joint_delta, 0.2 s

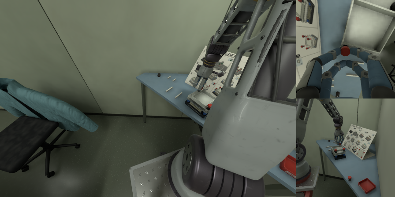R joints 38 23 113 0 43 -160, 688 -303 111, 0 0 -100, -53 85 0, 19, tips 19 -18 146, 18 17 146, -18 6 146, -18 -4 146. Torso joints 355. Base. Camera 307 166 527, 66 -21 -73, -30 -95 0

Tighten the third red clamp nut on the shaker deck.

R506506487500507759485t500523488i500469483m500471481r500531478 B500500500
